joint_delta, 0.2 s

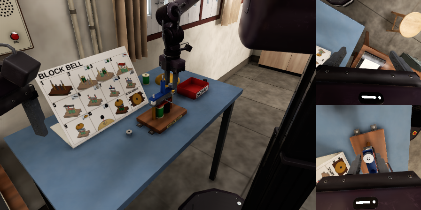R joints 67 53 -98 114 -71 -23 91, 357 -195 970, 0 0 -100, -84 54 0, 36. L joints -32 124 12 100 -61 24 120, 451 441 1158, 0 0 -100, 0 100 0, 110. Torso joints 921. Base. Camera 180 572 1382, 25 -79 -56, -96 -29 0

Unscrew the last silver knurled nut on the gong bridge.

R482501521499490493772480 B500500500
